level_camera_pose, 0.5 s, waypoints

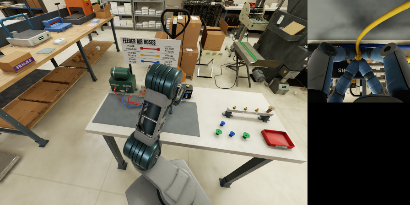R 134 643 670, 11 68 72, -63 -51 59, 12, tips 0 -21 156, 20 0 156, 0 10 151, -10 0 151. Base. Head -27 46. Camera 706, 0 72 69, 100 0 0
R533661418511568572437449559012t500500500i500500500m500500500r500500500 B500500500 E500500

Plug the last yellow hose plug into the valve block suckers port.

R537661419509570571436449558000t500511495i483500491m500493497r507500497 B500500499
